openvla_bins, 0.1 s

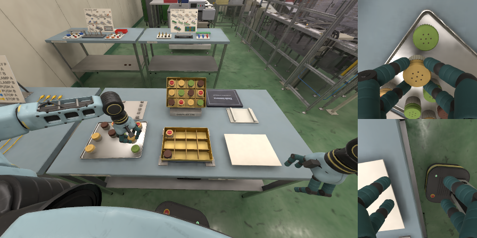R 425 205 423, 0 64 77, -17 75 -63, 70, tips 19 -43 131, 19 43 131, -19 43 131, -19 -43 131. L -234 88 588, 0 64 77, -78 48 -41, 17, tips 19 16 130, 19 -18 131, -19 -16 130, -19 17 131. Base. Head 15 50. Camera 1429, 0 -64 -77

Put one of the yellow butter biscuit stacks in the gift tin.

128 128 128 128 128 128 158 128 128 128 128 128 128 128 128 128 128 128 128 136 126 126 128 119 118 5 128 128 128 128 128 128 128 128 128 128 128 128 128 128 128 128 128
